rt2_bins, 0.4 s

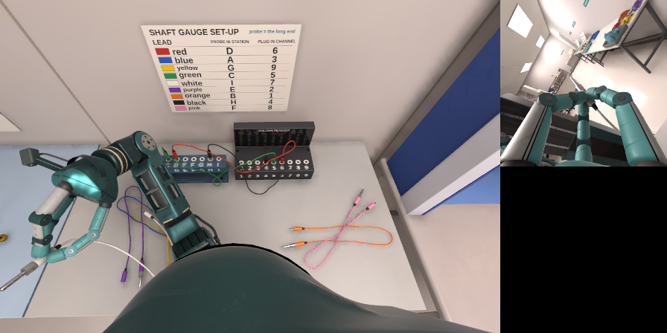R 253 274 1260, -88 46 -12, 15 2 -99, 4, tips 0 -4 147, 11 7 151, -12 7 151. Base. Camera 100 -14 1626, 55 -11 -83, -20 -98 0

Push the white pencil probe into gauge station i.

0 128 127 157 128 128 128 255 128 128 128 128 128 128 128 128 128 128 128 128
